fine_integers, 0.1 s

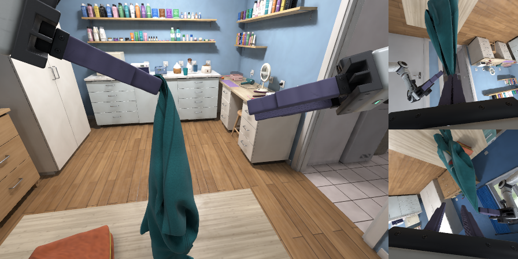R 440 -167 1285, 45 81 -37, -64 58 51, 45. L 437 16 1338, 41 -77 -49, 88 47 0, 2. Base. Head -8 27. Camera 161 -13 1399, 88 -12 -45, -14 -99 0
44020,-16707,128550,-5111,20451,10490,4471,43716,1559,133849,11065,18475,-6476,211,0,0,0,-1385,4708

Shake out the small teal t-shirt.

43634,-17276,127144,-3800,21013,11611,4471,43819,1656,134509,11044,18465,-6480,421,-21,1,0,-1384,4713
